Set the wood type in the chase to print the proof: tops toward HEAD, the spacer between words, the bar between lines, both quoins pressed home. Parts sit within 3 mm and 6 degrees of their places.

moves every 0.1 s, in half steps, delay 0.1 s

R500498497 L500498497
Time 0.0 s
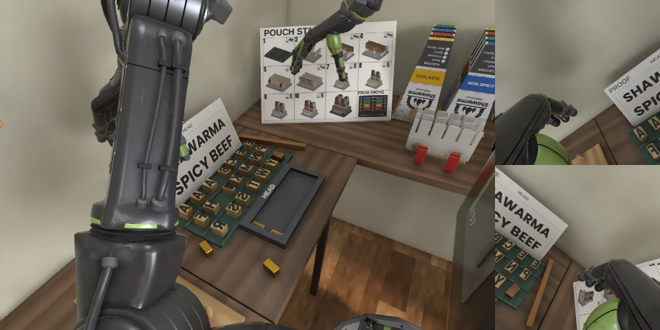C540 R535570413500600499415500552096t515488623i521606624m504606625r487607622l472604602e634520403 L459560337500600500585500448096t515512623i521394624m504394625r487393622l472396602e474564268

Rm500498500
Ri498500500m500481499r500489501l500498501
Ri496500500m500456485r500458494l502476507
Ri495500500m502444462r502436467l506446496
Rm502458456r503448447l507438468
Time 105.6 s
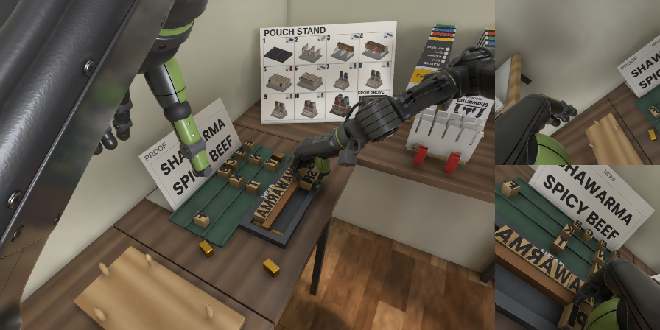C540 R526619374493600503415492552019t515522624i515567625m507545563r490542556l478542551e617569399 L473541306500600500585500448096t515512623i521394624m504394625r487393622l472396602e468533233

Rt500499500i500509500m500500506r500499508l501498506
Ri500507500m499500506r500499506l500499505
R501486499m499499505l500500503
R499476501r500500502l500500502
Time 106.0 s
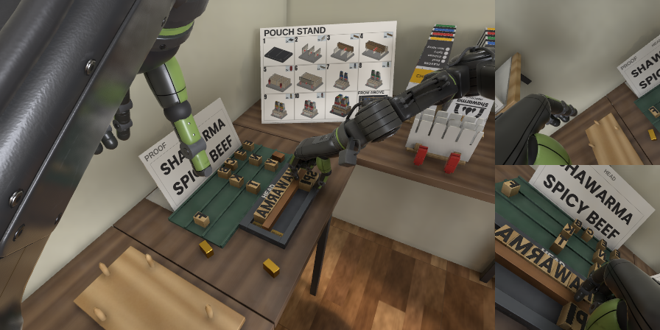C540 R526619374493600503415493552025t515519624i516574625m506544571r490540564l479539557e618568399 L473541306500600500585500448096t515512623i521394624m504394625r487393622l472396602e468533233

R487472506i499504500m500500502r500500502
R472476511i499501500
R450480522i500497500l500500501e460500506
R433482533i500495500
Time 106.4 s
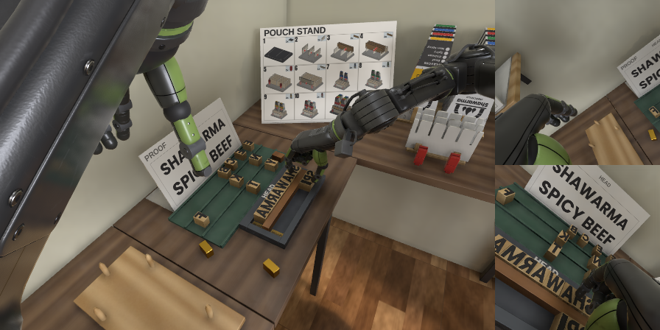C540 R523615376493600503415493552027t515519624i515579625m506544574r490540566l479540559e615568399 L473541306500600500585500448096t515512623i521394624m504394625r487393622l472396602e468533233

R424486538
R423490539
R421492541
R422494542
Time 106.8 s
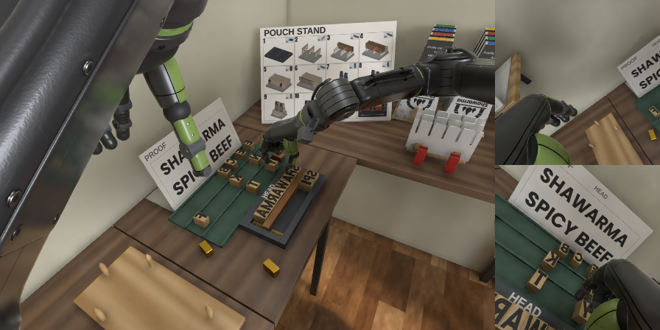C540 R505612385494600503415493552025t515519624i515575625m506544574r490540566l478540559e599570399 L473541306500600500585500448096t515512623i521394624m504394625r487393622l472396602e468533233

R421498541e434504492
R423502539e435502490
R430508535e440504486
R440512532e447506485
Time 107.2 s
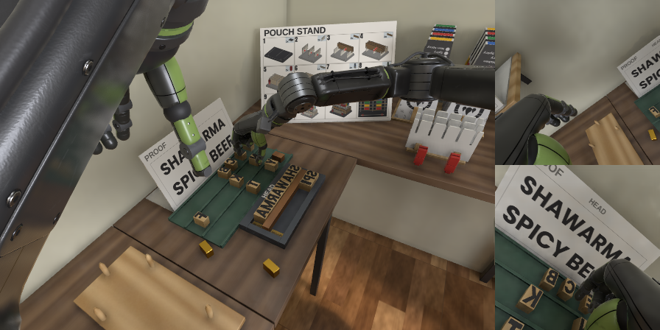C540 R489613393494600503415493552025t515519624i515575625m506544574r490540566l478540559e589571398 L473541306500600500585500448096t515512623i521394624m504394625r487393622l472396602e468533233

R456516523
R474520513
R491510505
R500502500
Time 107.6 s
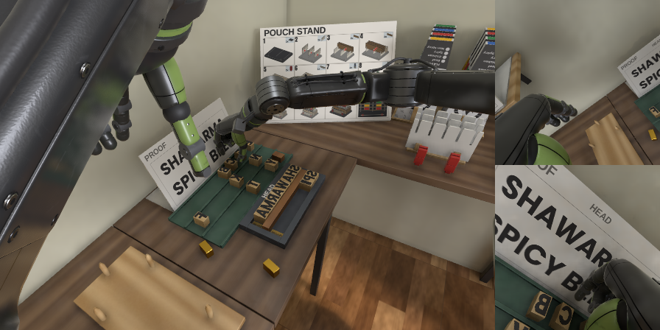C540 R479617399494600503415493552025t515519624i515575625m506544574r490540566l478540559e580572395 L473541306500600500585500448096t515512623i521394624m504394625r487393622l472396602e468533233

hold
hold
R501508499t500503500i500497500
R500516497t500505500i501496500r500500499
